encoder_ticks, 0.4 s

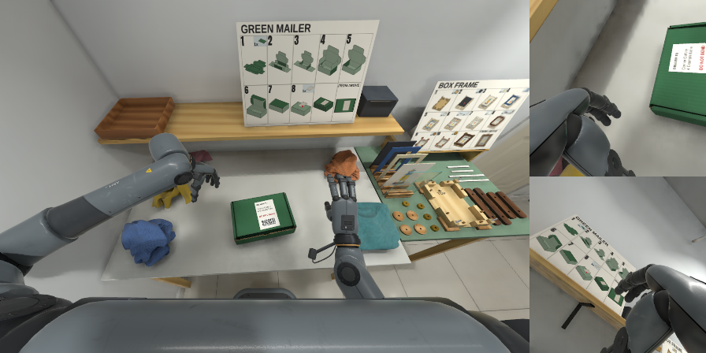R joints -45 25 -24 140 65 28 -64, 418 -206 241, 91 -4 -41, 41 -2 91, 84, tips 16 -3 123, 28 97 125, 6 97 125, -17 98 121. L joints 21 64 -37 127 55 -77 27, 464 213 180, -30 16 -94, -83 45 34, 85, tips 16 4 124, 28 -97 125, 6 -97 125, -17 -97 121. Torso joints 768. Base. Head 0 53. Camera 124 0 714, 60 0 -80, 0 -100 0
1540,2334,1769,3645,2790,2371,1322,84,16,-3,123,28,97,125,6,97,125,-17,98,121,2282,2780,1627,3487,2673,1177,2353,85,16,4,124,28,-97,125,6,-97,125,-17,-97,121,768,0,0,2048,2048,2651

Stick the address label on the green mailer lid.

done
